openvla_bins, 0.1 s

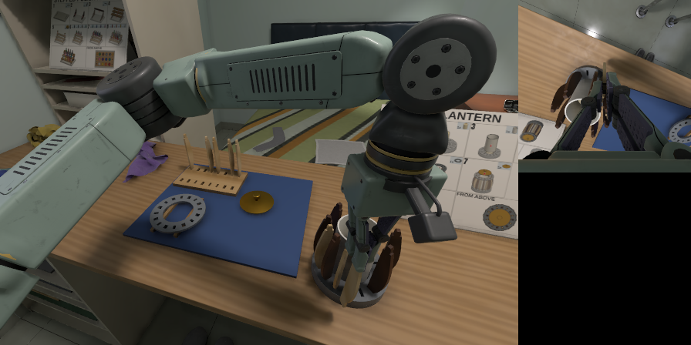R 146 111 335, 1 82 57, -100 5 -5, 5. Base. Camera 1265, -2 -82 -57

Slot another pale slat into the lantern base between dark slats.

138 128 130 128 128 128 0 128 128 128
